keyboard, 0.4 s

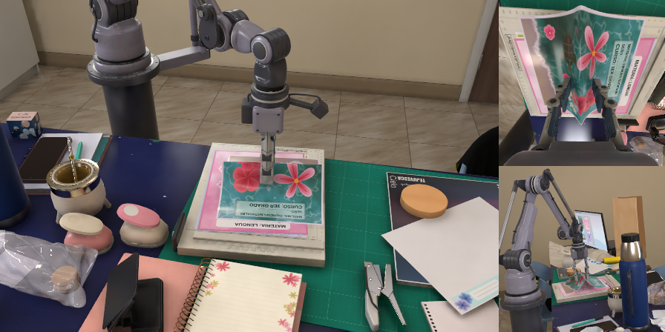R 31 527 717, 0 100 0, -9 0 -100, 39. Camera 602, 0 59 81, 100 1 0

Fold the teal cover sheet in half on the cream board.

> r20 k1 q2 l1 x21
